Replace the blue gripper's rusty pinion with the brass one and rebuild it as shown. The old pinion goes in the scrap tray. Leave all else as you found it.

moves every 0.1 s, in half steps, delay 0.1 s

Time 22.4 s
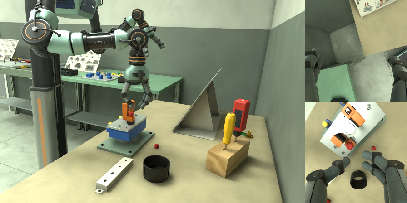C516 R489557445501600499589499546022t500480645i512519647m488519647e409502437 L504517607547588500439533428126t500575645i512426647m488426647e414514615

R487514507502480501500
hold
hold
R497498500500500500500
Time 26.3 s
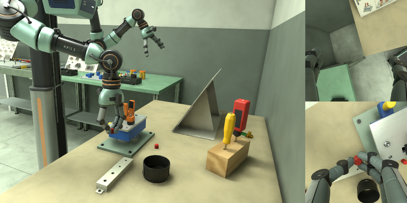C516 R469577423499600500567501574004t500489644i512510647m488510646e395489423 L504517606547588500439533428126t500575645i512426647m488426647e414514615

R457568497498490499500
R479554504498494499500
R492538504
R499528502
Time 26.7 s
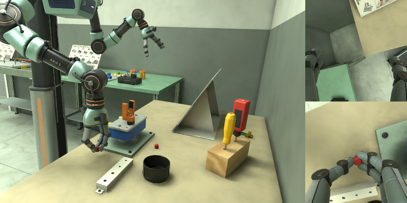C516 R458592421500600500560500580004t500489645i512510646m488510646e390493429 L504517607547588500439533428126t500575645i512426647m488426647e414514615

R499524502500500500500
R499512502
R497502500
hold
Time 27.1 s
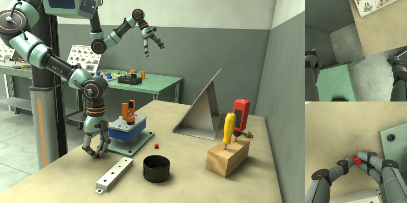C516 R458597421500600500560500580004t500489645i512510646m488510646e392497432 L504517607547588500439533428126t500575645i512426647m488426647e414514615

hold
Rt500509496i500492497m500493497
Rt500503499i500497499m500498499
Rt500499500i500501500m500501500
Rt500498500i500502500m500502500
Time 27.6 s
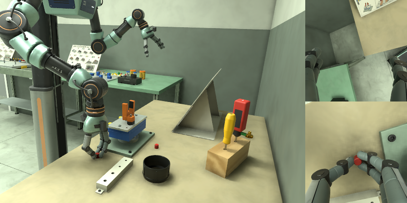C516 R458597421500600500560500580006t500488645i512511647m488510646e392497432 L504517607547588500439533428126t500575645i512426647m488426647e414514615

Rt500497500i500503500m500503500
Rt500496500i500504500m500504500
Rt500489500i500512500m500512500
Rt500491500m500510500
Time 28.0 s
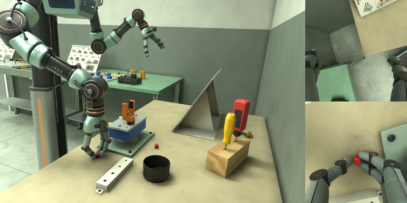C516 R458597421500600500560500580011t500485645i512513647m488513646e392497432 L504517607547588500439533428126t500575645i512426647m488426647e414514615

Ri500508500
Ri500504500
R497494500i500501500
R497476500
